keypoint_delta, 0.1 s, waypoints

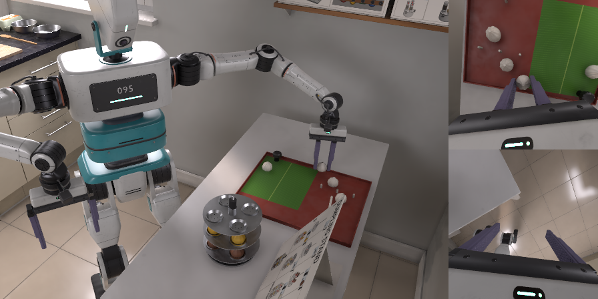R -403 819 787, 0 100 0, -89 0 -45, 128. L 391 927 1260, -2 99 -14, -99 0 15, 39. Base. Camera 1758, 1 56 83, 100 -2 0

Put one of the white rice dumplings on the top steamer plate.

R500499500500500499499500502 L498453496502499499493499500
